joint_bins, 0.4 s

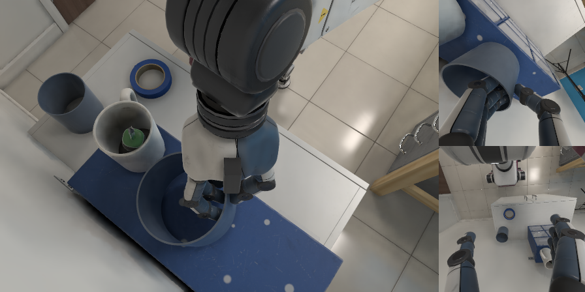R joints 170 -7 63 49 -16 -114 -34, 386 55 584, 0 0 -100, 0 100 0, 126, tips 0 -75 145, 23 74 147, 0 74 147, -23 74 147. L joints 132 34 70 45 -82 -93 -44, 718 420 386, 27 16 -95, -61 79 -4, 0, tips 0 11 144, 23 -8 147, 0 -4 145, -23 -10 146. Torso joints 170. Camera 774 461 776, -25 -21 -95, -60 80 -2

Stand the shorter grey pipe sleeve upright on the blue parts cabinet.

128 128 128 128 128 128 128 255 128 128 128 128 128 128 128 128 128 128 128 128 128 146 132 151 132 143 140 0 128 128 128 128 128 128 128 128 128 128 128 128 128
